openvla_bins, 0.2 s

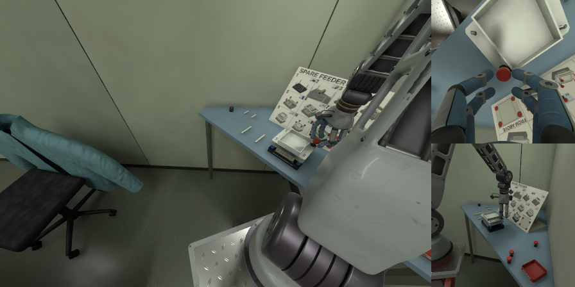R 430 -15 585, 0 69 73, -10 -72 68, 31, tips 19 -24 147, 18 24 147, -18 23 146, -18 -23 146. Base. Camera 527, 0 -69 -73

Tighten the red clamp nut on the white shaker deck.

125 124 132 128 70 67 63 128 128 128 128 128 128 128 128 128 128 128 128 128 128 128
